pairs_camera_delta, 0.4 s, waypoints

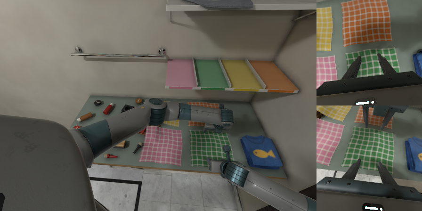R 309 297 784, 8 18 98, 100 4 -9, 66. L 329 160 919, 5 40 92, 100 4 -8, 64. Base. Camera 834, -3 -71 -71

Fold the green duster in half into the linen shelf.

R: position x=+4 y=+15 z=+37 rotation rx=+0.0 ry=-0.1 rz=+0.1 grip=+3 | L: position x=+6 y=+16 z=+37 rotation rx=+0.2 ry=+0.2 rz=-0.2 | base forward=+0 left=+0 turn_left=+0.0
